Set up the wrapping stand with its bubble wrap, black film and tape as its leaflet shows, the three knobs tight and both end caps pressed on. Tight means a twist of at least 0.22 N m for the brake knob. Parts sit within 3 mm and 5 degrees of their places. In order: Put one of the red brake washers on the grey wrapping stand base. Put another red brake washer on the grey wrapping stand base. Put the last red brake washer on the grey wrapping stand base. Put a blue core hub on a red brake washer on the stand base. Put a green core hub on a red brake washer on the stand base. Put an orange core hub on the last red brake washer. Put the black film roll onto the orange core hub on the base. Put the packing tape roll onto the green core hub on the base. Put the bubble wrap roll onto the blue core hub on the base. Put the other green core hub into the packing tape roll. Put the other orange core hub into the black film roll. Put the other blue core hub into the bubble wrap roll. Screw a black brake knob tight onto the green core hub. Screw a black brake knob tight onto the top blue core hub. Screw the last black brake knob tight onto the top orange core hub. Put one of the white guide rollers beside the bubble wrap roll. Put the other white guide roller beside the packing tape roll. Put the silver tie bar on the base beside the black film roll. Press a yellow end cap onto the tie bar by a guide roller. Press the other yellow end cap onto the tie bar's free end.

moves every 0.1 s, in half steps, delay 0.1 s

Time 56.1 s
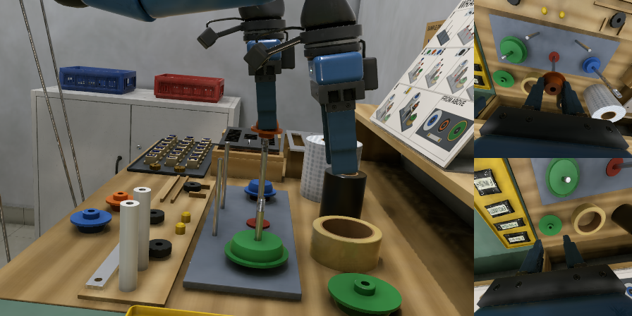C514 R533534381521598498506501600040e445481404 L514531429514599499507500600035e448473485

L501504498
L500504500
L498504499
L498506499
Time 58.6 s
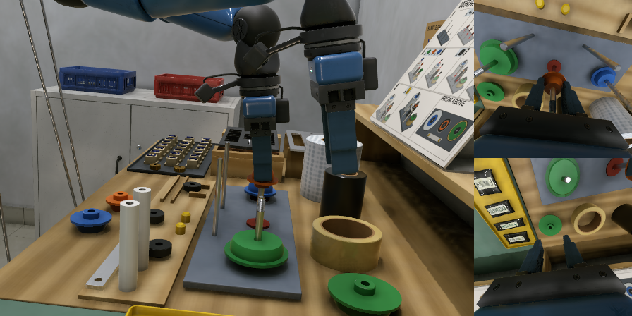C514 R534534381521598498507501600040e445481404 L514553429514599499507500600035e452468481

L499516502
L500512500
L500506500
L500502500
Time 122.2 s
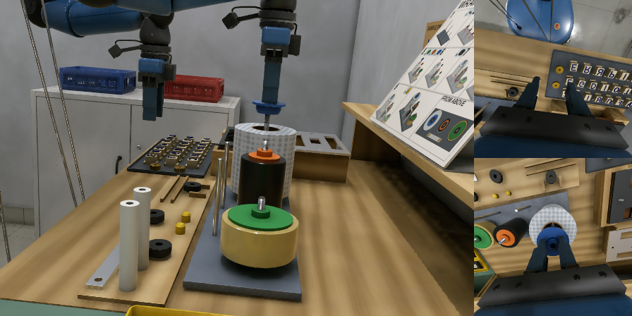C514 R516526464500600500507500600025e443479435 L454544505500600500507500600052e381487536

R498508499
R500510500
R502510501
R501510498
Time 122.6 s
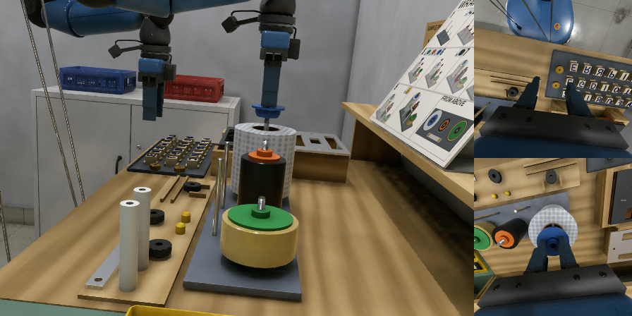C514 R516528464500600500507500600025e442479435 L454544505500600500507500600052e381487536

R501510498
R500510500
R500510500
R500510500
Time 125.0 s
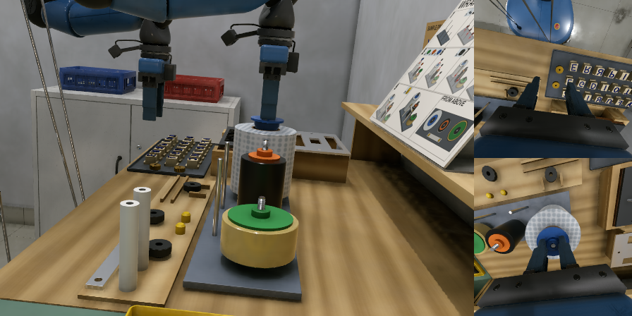C514 R516534464500600500507500600025e442479435 L454544505500600500507500600052e381487536

R498510499
R500508500
R500508500
R500506500
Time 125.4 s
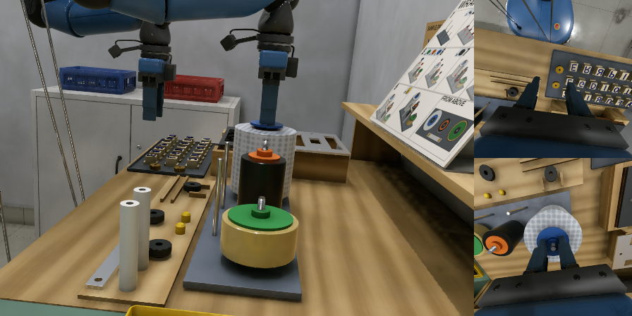C514 R516536464500600500507500600025e442479434 L454544505500600500507500600052e381487536

R498504499
R498504499
R498504499
hold
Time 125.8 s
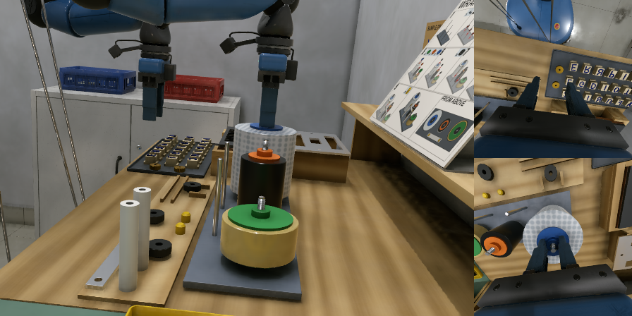C514 R516537464501600500507500600025e441479434 L454544505500600500506500600052e381487536

hold
R500500500500500500521
hold
hold
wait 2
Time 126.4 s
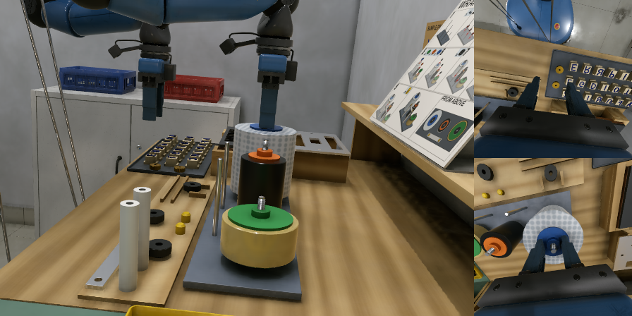C514 R516537464501600500507500600046e442479434 L454544505500600500507500600052e381487536

hold
hold
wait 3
R498492499500500500504 L500500500500500500503
R498484499
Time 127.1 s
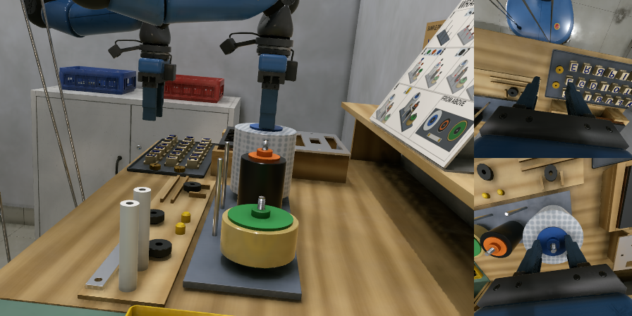C514 R516536463501600500507500600046e441479434 L454545505500600500507500600052e381487536

R497474497
R497464492
R492458483 L500498500500500500503
R486458472 L500498500500500500495
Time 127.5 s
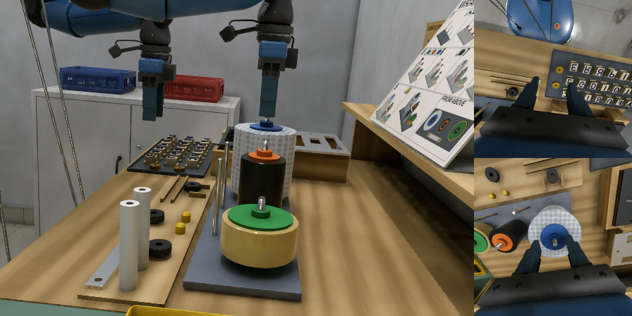C514 R515529462501600500506500600050e441480433 L454544505500600500507500600055e381487536

R475466457499496502500
R465476446499488502500 L499500497500498500500
R457492438500482500500 L502500494500490500505
R455504433500476500500 L508502492500482500500
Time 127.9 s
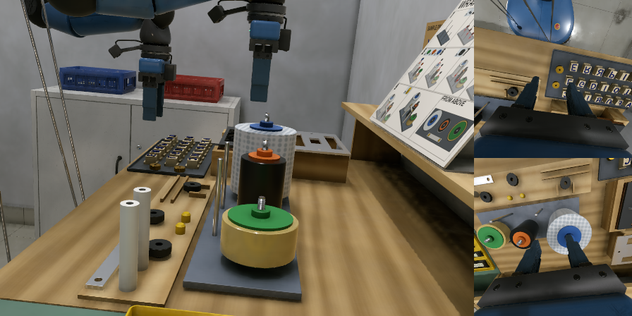C514 R508523450501600500498500600050e433484428 L455544504500600500503500600049e381487536

R454510430499472502500 L514502487500478500500
R454512430499470502500 L520502478500476500500
R457514427498468499500 L524504474500472500500
R458516425498468499500 L531504470500470500500
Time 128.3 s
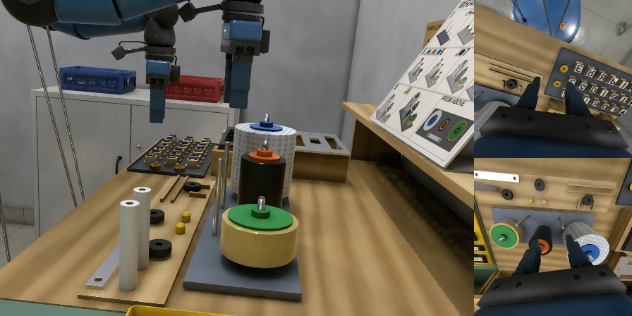C514 R498526434501600500475500597050e422489422 L459545500500600500484500599050e387489535

R454518424499466502500 L533504464500468500500
R454520424499464502500 L534504460500468500500
R458522425498464499500 L537506459500466500500
R458524430498464499500 L538508458500466500500
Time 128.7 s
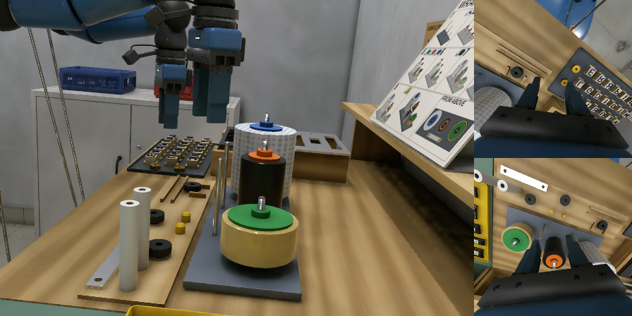C514 R488530417501600500450500587050e410491418 L467547492500600500459500591050e397491531

R462530436499464502500 L538510458498464499500
R467538440499464502500 L537512459498464499500
R472546449498464499500 L535516459500464500500
R477554462498466499500 L535520459500464500500
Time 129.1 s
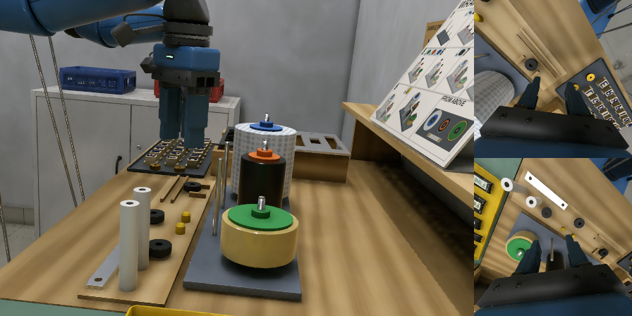C514 R480539404500600500428500569050e403491417 L475550482500600500436500576050e407492525

R487560475498468499500 L529524462500464500500
R493562486498470499500 L521528466500464500500
R496558494500472500500 L516532472499464497500
R495554496500474500500 L511534479499464497500
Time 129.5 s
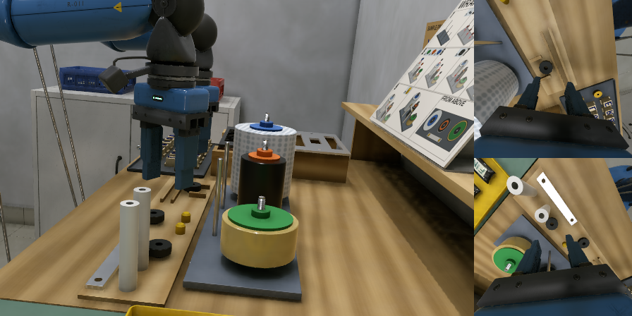C514 R478553400500600500414500550050e401492418 L480556475500600500417500555050e415491520

R498548495498480499500 L506534485498466499500
R499544497498486499500 L506532487500468500500
R501536498 L501528492500468500500
R501530498500498500500 L501524494498470499500
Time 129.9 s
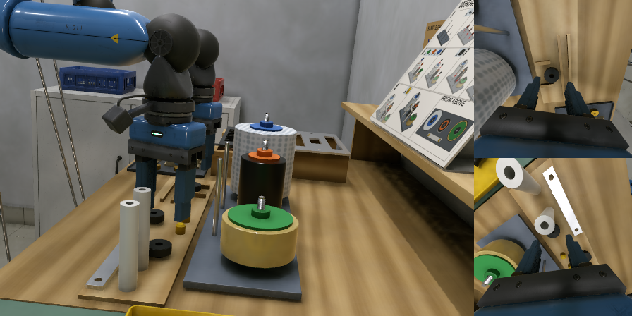C514 R478563399500600500409500540050e401492417 L481564472500600500405500532050e418490517

R498526499 L502520496498472499500
R497520501 L501516498500474500500
R497514501 L500512500500476500500
R500510500 L500508500500480500500
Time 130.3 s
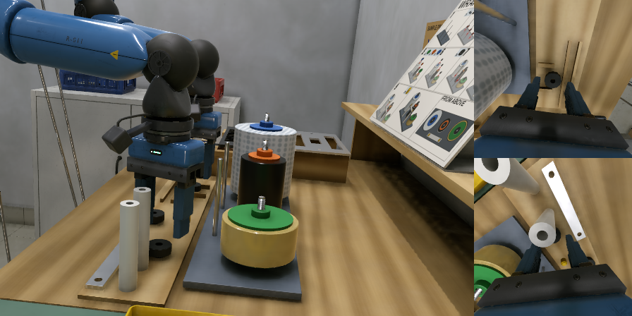C514 R478568399500600500408500540050e402492417 L482568471500600500401500512050e418490516

L500504500500488500500
hold
hold
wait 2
R500502500500500500496 L500502500500500500496
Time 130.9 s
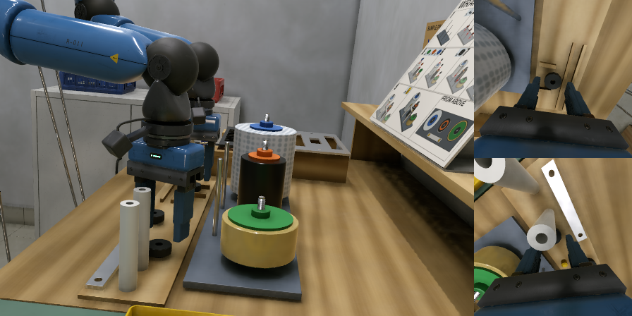C514 R478568399500600500408500540050e402491417 L482568471500600500400500506050e419490516

R499506497 L500504500
R498510495 L500508500
R498512495500500500506 L501512498500500500506
R497512497 L500512500
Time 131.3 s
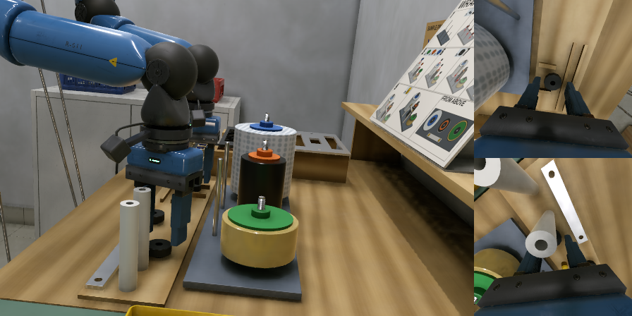C514 R477570398500600500408500540046e403491417 L482570471500600500400500506046e419490516

R497514497 L500512500
R499512497501500498500 L500510500
R501510498 L500508500
R499506497502500501500 L500506500
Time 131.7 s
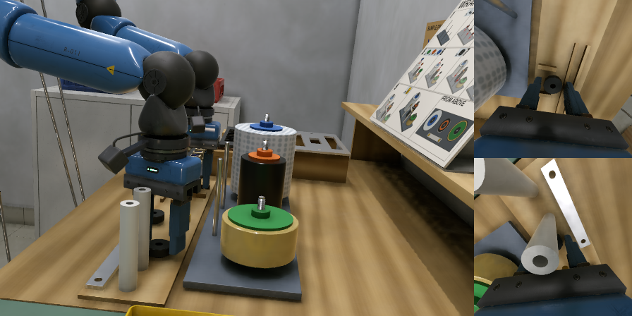C514 R477573397501600500408500540046e403491417 L482573471500600500400500506046e420490516

R501502498 L501504498
hold
R500500500
R500500500
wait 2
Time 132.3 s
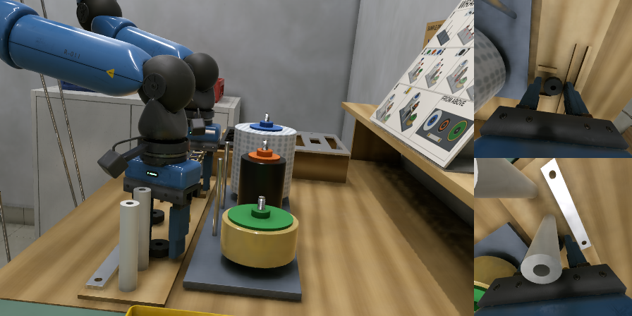C514 R477574397500600501408500540046e404491417 L482573471500600500400500506046e420490515

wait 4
R502500501500500500460
R502500501500500500460 L499500502
R500500500500500500460
hold
R499498502500500500463
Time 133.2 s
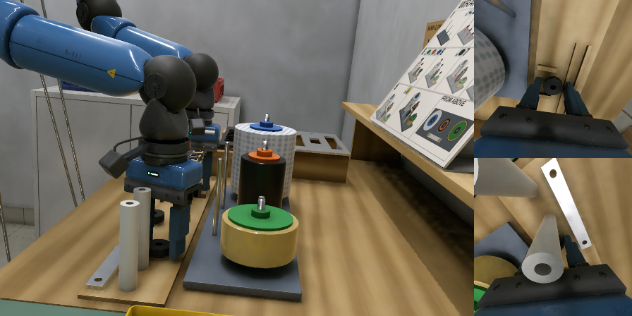C514 R477574397500600501408500540034e404491417 L482573471500600500400500506046e420490515

hold
R500500500 L500498500501500498460
L500498500501500498460
L498500499500500500460
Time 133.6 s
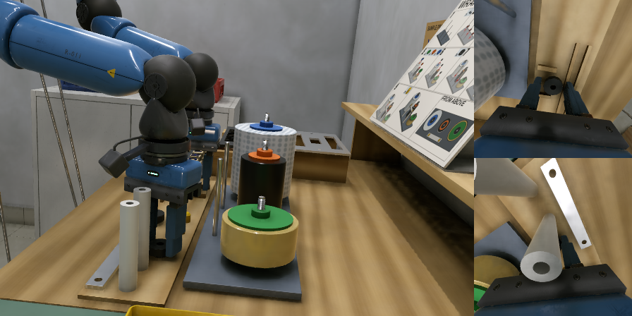C514 R477574397500600501408500540033e404491417 L482573471501600500400501506045e420490516

L500500500500500500462
hold
hold
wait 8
R499494502 L501494503
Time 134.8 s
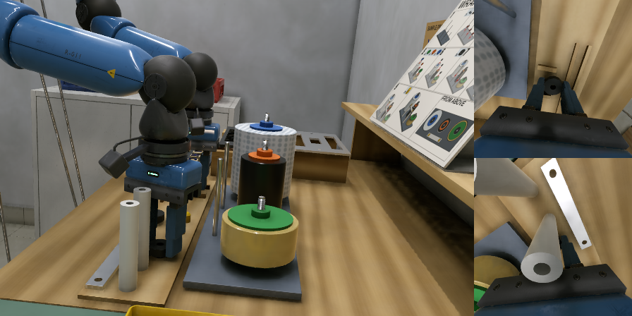C514 R477574397500600501408500540033e404491417 L482573471501600500400501506034e420490515

R501486503 L501486503
R502478505 L502476501
R501472507 L501466498
R502466505 L501456498
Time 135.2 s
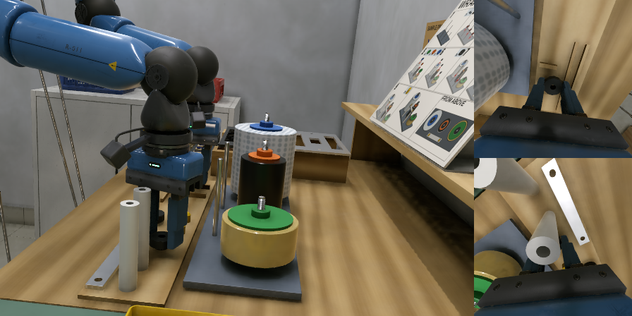C514 R478569399501600501408500540033e403491417 L482568471501600500400501506034e419490516

R502460505 L500450500
R502456505 L502446501
R501452503 L504442502
R501446503 L504438502
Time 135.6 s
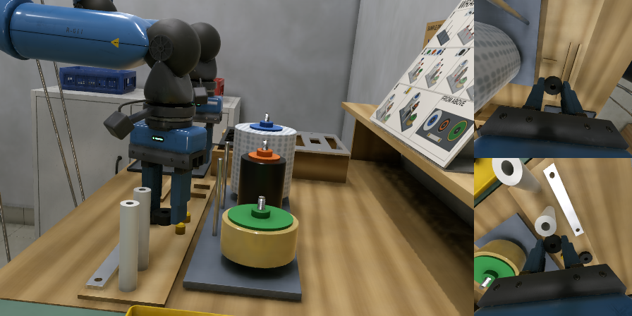C514 R478558399501600501408500540033e401492417 L483554471501600500400501506034e417490517

R504442502 L504436500
R508440501 L508432497
R515440500 L511430496
R525448498 L512430497
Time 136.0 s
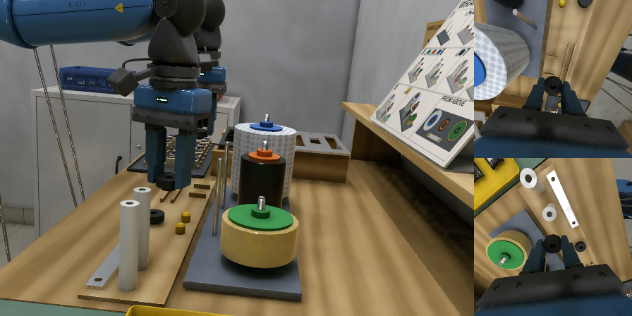C514 R480546400501600501408500540033e402491417 L484541471501600500400501506034e419490517

R535456495 L516434498
R546468494 L530440496
R553482492 L542446494
R554492491 L550456491
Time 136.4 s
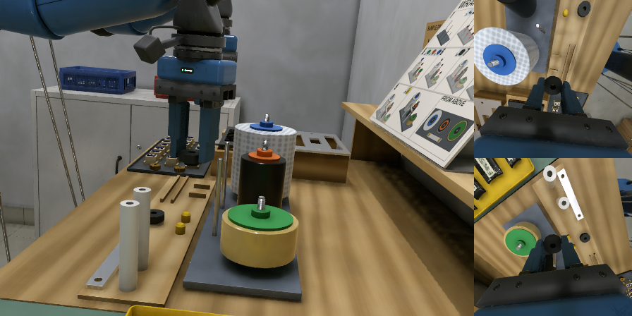C514 R490539398500600501408500540033e413490415 L490527470501600500400501506034e426488513

R552498490 L554468486
R550504489 L555480484
R548506490 L552490485
R543508490 L549494486
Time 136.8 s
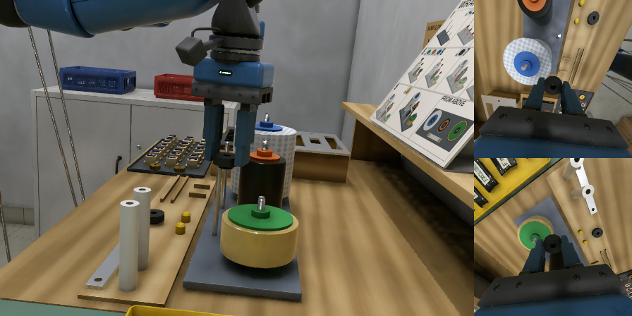C514 R501540396500600501408500540033e424488413 L502522467500600500400500506034e436484507

R538510492 L549496488
R533512495 L542502490
R528512497 L534506491
R522514499 L529508493
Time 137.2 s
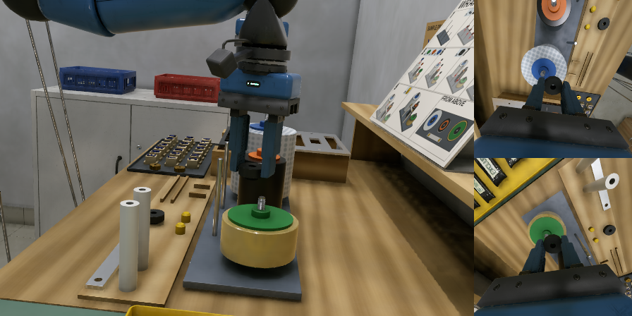C514 R509542395500600501408500540033e431485411 L512523464500600500400500506034e444480503

R515516500 L524510495
R509514499 L517514496
R505512498 L512512498
R503508499 L506510501
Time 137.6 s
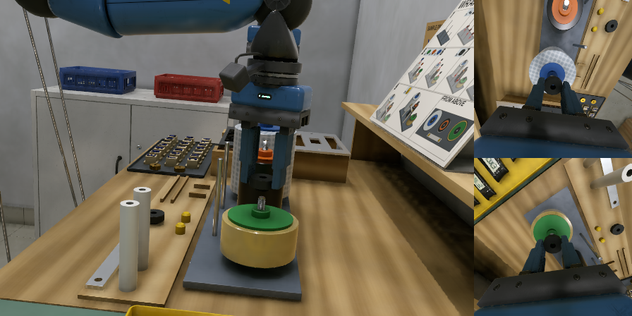C514 R512546394500600501408500540033e434484411 L516525464500600500400500506034e447478502

R500504500 L502508501
R500502500
hold
hold
hold
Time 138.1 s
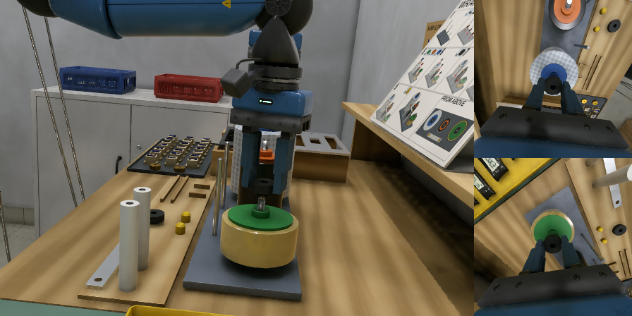C514 R512547394500600501408500540033e434484411 L517527464501600500400501506034e447478502

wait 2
R498500499498500499500 L497502501499500502500
R498502499
L497502501
hold
R498500499 L500502500
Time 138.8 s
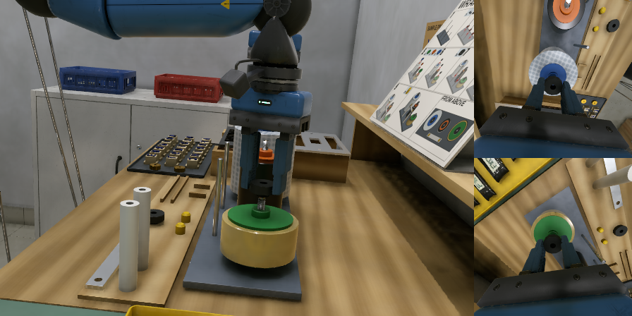C514 R512547394501600500408501540033e433485411 L516527464500600500400500506034e447478502

L500504500
R500500500 L500504500
L500504500
hold
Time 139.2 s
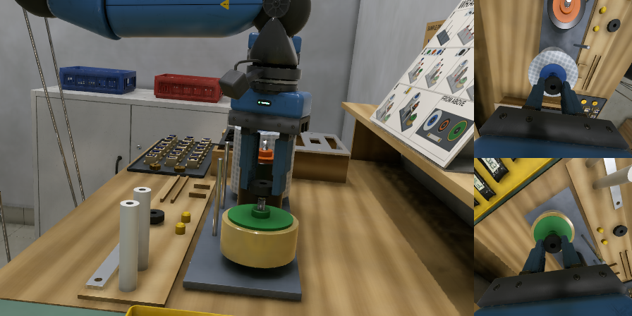C514 R512547394501600500408501540033e433485411 L516528464500600500400500506034e447478502

L499502502
hold
L498502499
L499502497
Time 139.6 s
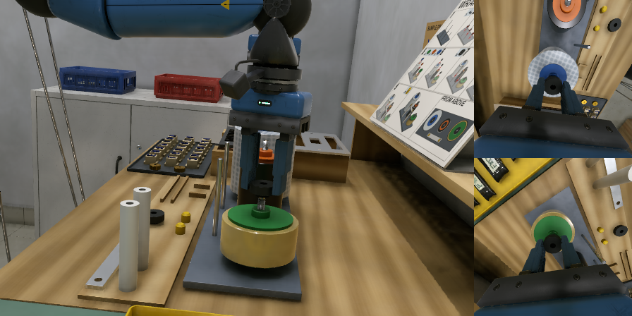C514 R512547394501600500408501540033e433485411 L516529464500600500400500506034e447479503

L500504500
hold
L498502499
L498502499
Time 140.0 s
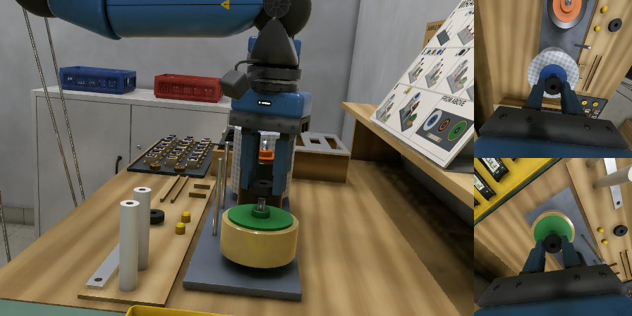C514 R512547394501600500408501540033e433485411 L516529464500600500400500506034e447479503

L498504499
L498504499
L497504501
L497504501
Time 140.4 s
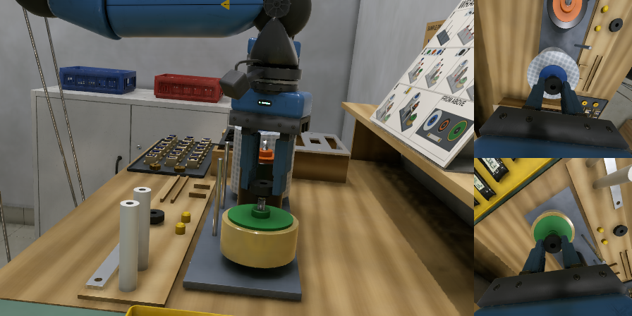C514 R512547394501600500408501540033e433485411 L516530464500600500400500506034e447479503

L497506501
L498498499
hold
hold
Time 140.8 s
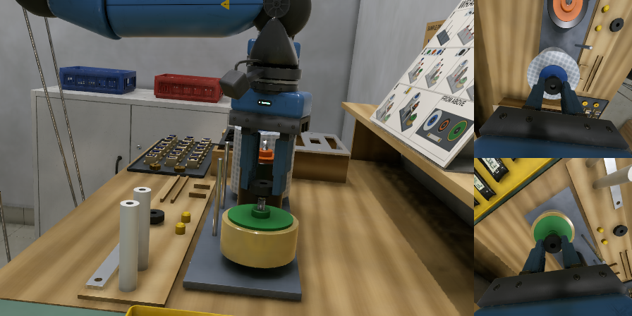C514 R512547394501600500408501540033e433485411 L516531464500600500400500506034e447479503

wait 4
L498500499
hold
hold
L500500500499500502504
hold
